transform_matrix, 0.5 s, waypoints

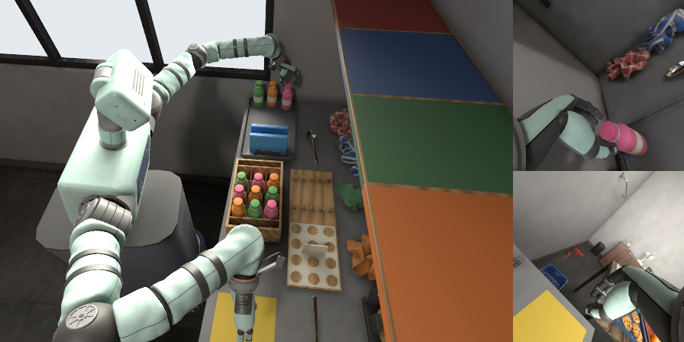R 441 -443 942, -2 -13 -99, -14 -98 14, 11, tips 13 27 105, 18 51 105, 3 52 105. L 666 520 917, 0 -1 -100, -99 -15 0, 42, tips 13 -12 105, 18 -67 106, 3 -66 105. Base. Camera 449 -569 1645, 5 63 -77, 100 -6 1
right matrix: 0.989 -0.145 -0.021 0.441 -0.146 -0.980 -0.134 -0.443 -0.001 0.136 -0.991 0.942; gripper: 0.011; thumb: 0.013 0.027 0.105; index: 0.018 0.051 0.105; middle: 0.003 0.052 0.105
left matrix: 0.151 -0.989 -0.001 0.666 -0.989 -0.151 -0.007 0.520 0.006 0.002 -1.000 0.917; gripper: 0.042; thumb: 0.013 -0.012 0.105; index: 0.018 -0.067 0.106; middle: 0.003 -0.066 0.105
base: 0.000 0.000 0.000

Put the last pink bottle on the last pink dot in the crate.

right matrix: 0.989 -0.145 -0.021 0.441 -0.146 -0.980 -0.134 -0.443 -0.001 0.135 -0.991 0.942; thumb: 0.012 0.027 0.105; index: 0.017 0.051 0.105
left matrix: 0.153 -0.988 0.001 0.667 -0.988 -0.153 -0.004 0.520 0.004 0.000 -1.000 0.903; thumb: 0.013 -0.011 0.105; middle: 0.003 -0.067 0.105
